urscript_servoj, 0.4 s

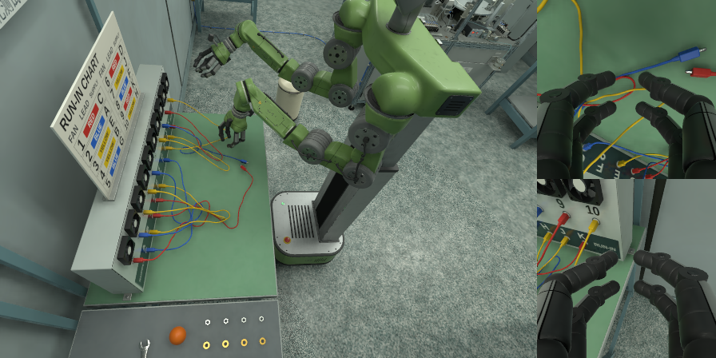R joints 33 -22 96 38 69 -90 68, 619 -345 217, 78 28 -56, 34 -94 -1, 15, tips 18 -16 147, 18 15 147, -18 16 146, -18 -16 147. L joints -37 -12 85 39 34 -126 30, 490 -55 91, 25 4 -97, -65 74 -14, 22, tips 18 19 147, 18 -19 147, -18 -19 147, -18 19 147. Torso joints 702. Base. Camera 472 711 941, -13 -55 -82, -99 7 11
servoj([0.5680, -0.3797, 1.6824, 0.6710, 1.2115, -1.5745, 1.1891]) # right
rq_move(225) # right
set_thumb([0.018, -0.016, 0.147]) # right
set_index([0.018, 0.015, 0.147]) # right
set_middle([-0.018, 0.016, 0.146]) # right
set_ring([-0.018, -0.016, 0.147]) # right
servoj([-0.6460, -0.2164, 1.4760, 0.6848, 0.5890, -2.1911, 0.5308]) # left
rq_move(210) # left
set_thumb([0.018, 0.019, 0.147]) # left
set_index([0.018, -0.019, 0.147]) # left
set_middle([-0.018, -0.019, 0.147]) # left
set_ring([-0.018, 0.019, 0.147]) # left
set_torso([0.702])
set_base([0.000, 0.000, 0.0000])

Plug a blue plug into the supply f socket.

set_thumb([0.018, -0.016, 0.146]) # right
set_index([0.018, 0.015, 0.146]) # right
set_middle([-0.018, 0.015, 0.146]) # right
servoj([-0.5858, -0.2732, 1.5063, 0.6544, 0.8454, -2.3979, -0.0074]) # left
set_index([0.018, -0.019, 0.146]) # left
